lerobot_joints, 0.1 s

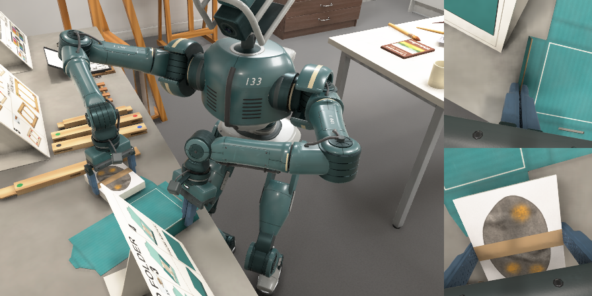R joints 119 49 -120 112 -76 76 -14, 424 -219 29, 0 0 -100, 94 -34 0, 107. L joints 96 26 -94 106 -98 80 -118, 460 36 26, 24 -8 -97, -32 -95 0, 1. Torso joints 255. Base. Camera 1035 414 761, -72 -35 -60, -44 90 0
{"right_j1.pos": 118.6, "right_j2.pos": 48.8, "right_j3.pos": -120.4, "right_j4.pos": 111.8, "right_j5.pos": -75.6, "right_j6.pos": 76.1, "right_j7.pos": -13.9, "right_grip.pos": 98, "left_j1.pos": 96.4, "left_j2.pos": 25.6, "left_j3.pos": -94.3, "left_j4.pos": 105.6, "left_j5.pos": -97.9, "left_j6.pos": 79.9, "left_j7.pos": -117.6, "left_grip.pos": 1, "t1.pos": 255.2, "forward.pos": 0.0, "left.pos": 0.0, "turn_left.pos": 0.0}

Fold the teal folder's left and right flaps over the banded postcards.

{"right_j1.pos": 118.6, "right_j2.pos": 48.8, "right_j3.pos": -120.4, "right_j4.pos": 111.8, "right_j5.pos": -75.6, "right_j6.pos": 76.1, "right_j7.pos": -13.9, "right_grip.pos": 85, "left_j1.pos": 97.4, "left_j2.pos": 24.0, "left_j3.pos": -95.2, "left_j4.pos": 105.2, "left_j5.pos": -97.3, "left_j6.pos": 79.2, "left_j7.pos": -116.3, "left_grip.pos": 0, "t1.pos": 255.6, "forward.pos": 0.1, "left.pos": 0.0, "turn_left.pos": 0.0}
